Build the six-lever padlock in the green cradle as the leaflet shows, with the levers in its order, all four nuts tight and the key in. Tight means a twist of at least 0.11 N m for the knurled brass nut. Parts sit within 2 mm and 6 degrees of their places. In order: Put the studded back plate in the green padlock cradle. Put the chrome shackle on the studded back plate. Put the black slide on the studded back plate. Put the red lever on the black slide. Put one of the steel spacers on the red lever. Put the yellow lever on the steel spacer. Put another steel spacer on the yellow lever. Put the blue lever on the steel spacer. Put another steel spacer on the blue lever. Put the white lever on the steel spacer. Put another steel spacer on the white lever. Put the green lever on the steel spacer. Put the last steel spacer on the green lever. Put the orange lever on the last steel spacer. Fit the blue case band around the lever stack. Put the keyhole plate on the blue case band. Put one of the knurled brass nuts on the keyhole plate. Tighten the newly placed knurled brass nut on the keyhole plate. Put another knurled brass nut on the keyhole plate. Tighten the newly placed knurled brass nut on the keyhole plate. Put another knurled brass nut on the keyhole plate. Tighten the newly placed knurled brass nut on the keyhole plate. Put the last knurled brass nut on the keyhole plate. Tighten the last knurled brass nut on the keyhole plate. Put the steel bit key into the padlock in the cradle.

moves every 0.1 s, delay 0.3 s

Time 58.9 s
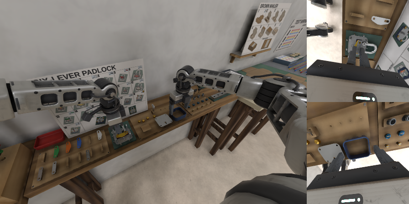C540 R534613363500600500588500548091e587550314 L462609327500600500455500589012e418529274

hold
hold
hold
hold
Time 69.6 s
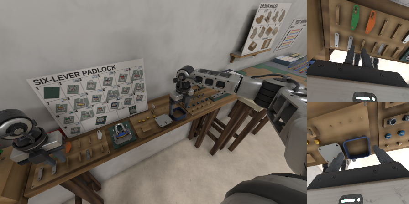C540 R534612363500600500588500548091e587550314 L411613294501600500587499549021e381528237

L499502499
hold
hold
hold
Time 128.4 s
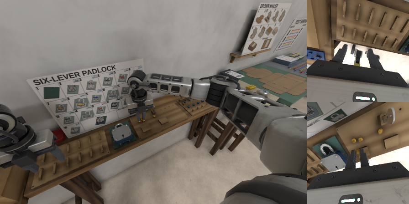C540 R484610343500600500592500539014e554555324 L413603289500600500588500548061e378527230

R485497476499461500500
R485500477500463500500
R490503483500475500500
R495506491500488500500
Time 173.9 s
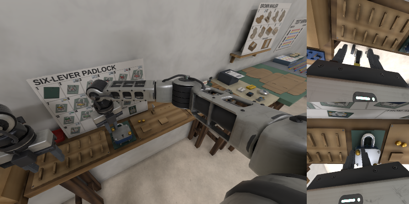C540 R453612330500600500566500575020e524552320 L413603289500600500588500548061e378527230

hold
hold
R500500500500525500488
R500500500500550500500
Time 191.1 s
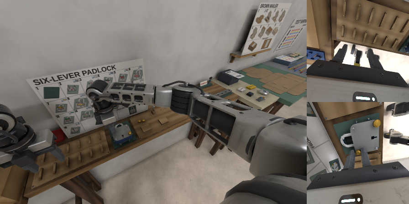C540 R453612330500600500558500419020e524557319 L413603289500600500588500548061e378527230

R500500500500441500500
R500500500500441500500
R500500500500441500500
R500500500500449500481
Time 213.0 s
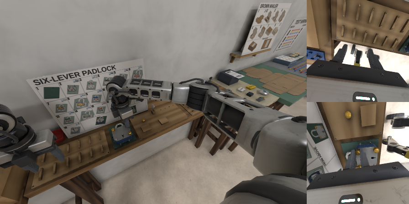C540 R467612337500600500547500412014e538557322 L413603289500600500588500548061e378527230

R500500500500509500506
R500501500500465500500
R500500500500445500500
R500500500500441500500
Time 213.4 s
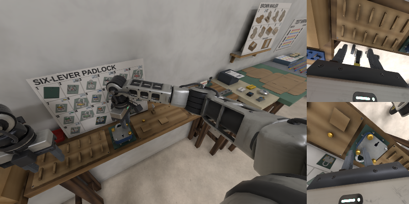C540 R467612337500600500473500404028e537561321 L413603289500600500588500548061e378527230

R500500500500440500500
R500500500500440500500
R500500500500441500500
R500500500500441500500
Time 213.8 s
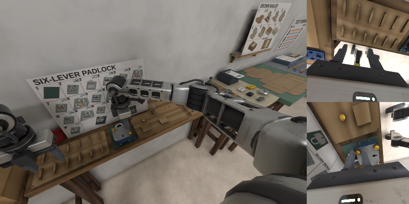C540 R467612337500600500551500414020e538558322 L413603289500600500588500548061e378527230

R500499500500441500500
R500500500500441500500
R500500500500441500500
R500500500500441500500
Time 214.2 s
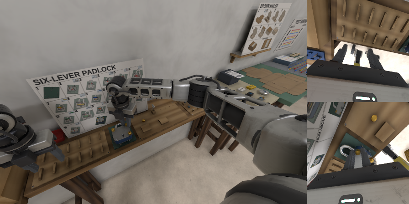C540 R467612337500600500599500487020e538554323 L413603289500600500588500548061e378527230

R500500500500440500500
R500500500500448500488e499500500
R500500500500491499500
R500500500500535499500
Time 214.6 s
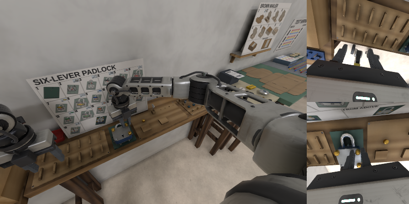C540 R467612337500600500572500569020e538552324 L413603289500600500588500548061e378527230

R500500500500555500500
R500500500500559500500
R500500500500560500500
R500500500500560500500
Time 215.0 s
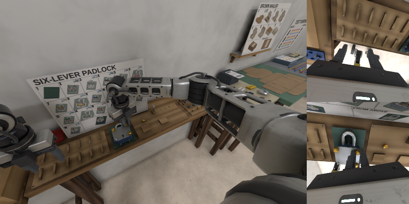C540 R467612337500600500576500565014e538552324 L413603289500600500588500548061e378527230

R500500500500559500500
R500500500500559500500
R500500500500559500500
R500500500500560500500
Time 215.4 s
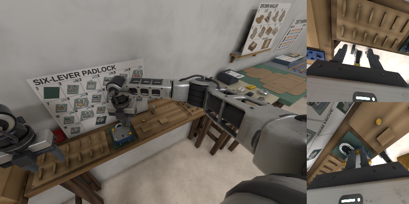C540 R467612337500600500598500481014e538554323 L413603289500600500588500548061e378527230

R500500500500560500500
R500500500500559500500e499511496
R500500500500559500500
R500500500500555500500
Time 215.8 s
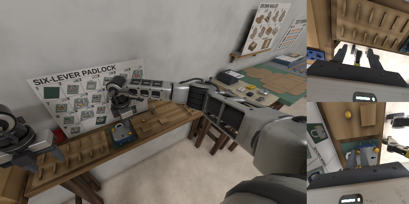C540 R467612337500600500546500411014e538557322 L413603289500600500588500548061e378527230

R500500500500534500500
R500500500500512500500
hold
hold
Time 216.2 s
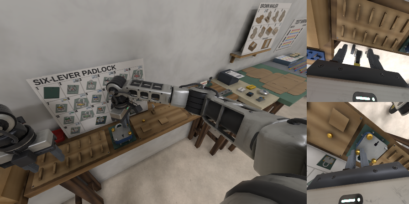C540 R467612337500600500467500406014e537561321 L413603289500600500588500548061e378527230

R500500500500475500514
R500500500500450500506
R500500500500442500500
R500500501500441500500
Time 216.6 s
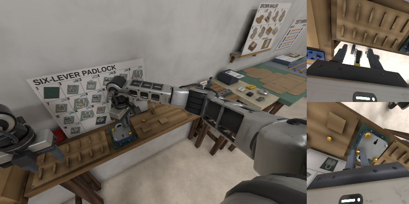C540 R467612337500600500467500406014e537561321 L413603289500600500588500548061e378527230

R500500500500440500500
R500500500500441500500
R500500500500441500500
R500500500500441500500
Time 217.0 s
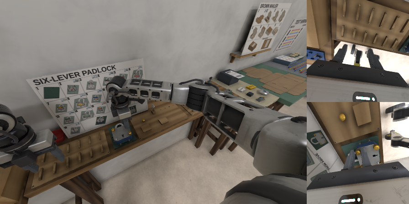C540 R467612337500600500551500414020e537558322 L413603289500600500588500548061e378527230

R500500500500441500500
R500500500500441500500
R500499500500440500500
R500500500500440500500e500497501
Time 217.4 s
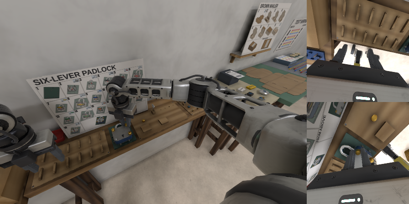C540 R467612337500600500599500486020e538554323 L413603289500600500588500548061e378527230

R500500500500441500500
R500500500500449500488
R500499500500490500500
R500500500500535499500
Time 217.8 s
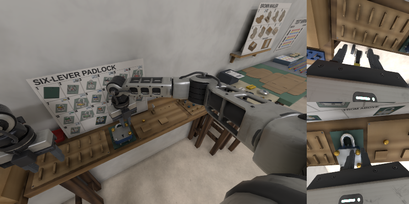C540 R467612337500600500572500569020e538552324 L413603289500600500588500548061e378527230

R500500500500556499500
R500500500500559500500
R500500500500559500500
R500500500500560500500e501510497
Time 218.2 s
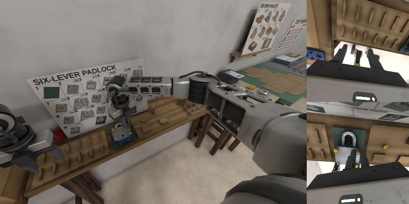C540 R467612337500600500576500565014e538551324 L413603289500600500588500548061e378527230

R500500500500560500500
R500500500500559500500
R500500500500559500500
R500500500500559500500
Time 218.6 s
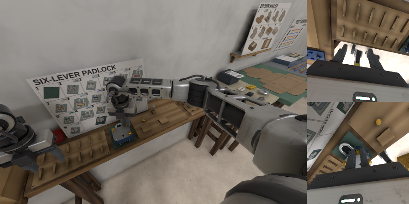C540 R467612337500600500598500481014e538554323 L413603289500600500588500548061e378527230

R500500500500559500500
R500500500500560500500
R500500500500560500500
R500500500500551500514
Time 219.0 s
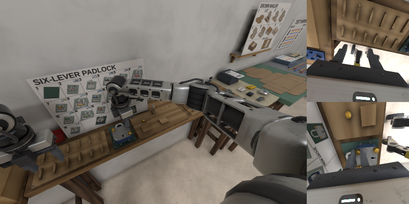C540 R467612337500600500547500412014e538557322 L413603289500600500588500548061e378527230

R500500500500509500505
R500501500500465500500
R500500500500445500500
R500500500500441500500
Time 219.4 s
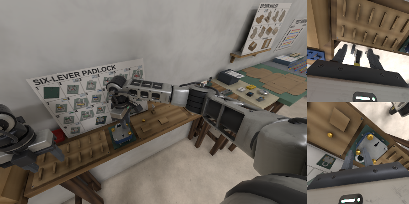C540 R467612337500600500473500404028e537560321 L413603289500600500588500548061e378527230

R500500500500440500500
R500500500500441500500
R500500500500441500500e501497501
R500500500500441500500
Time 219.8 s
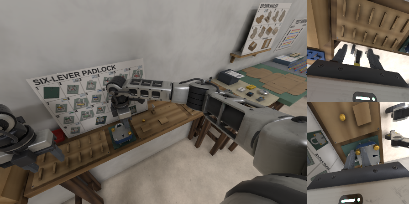C540 R467612337500600500551500414019e538557322 L413603289500600500588500548061e378527230

R500500500500441500500
R500500501500440500500
R500500500500440500500
R500500500500441500500
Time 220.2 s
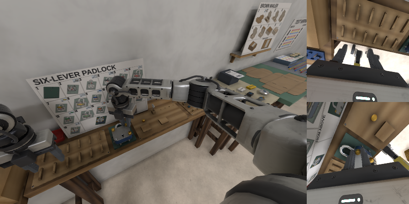C540 R467612337500600500599500486019e538555323 L413603289500600500588500548061e378527230

R500500500500441500500
R500500500500449500488
R500499500500490500500
R500500500500535500500
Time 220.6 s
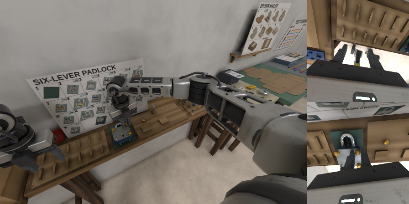C540 R467612337500600500572500569019e538552324 L413603289500600500588500548061e378527230

R500500500500556500500
R500500500500559500500
R500500500499559500500
R500500500499560500500e499510497
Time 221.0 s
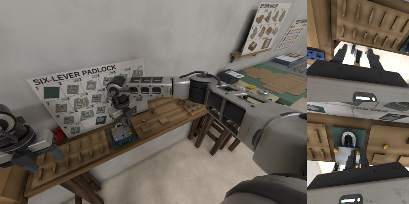C540 R467612337500600500576500565013e538551324 L413603289500600500588500548061e378527230

R500500500500560500500
R500500500500559500500
R500500500500559500500
R500500500500559500500
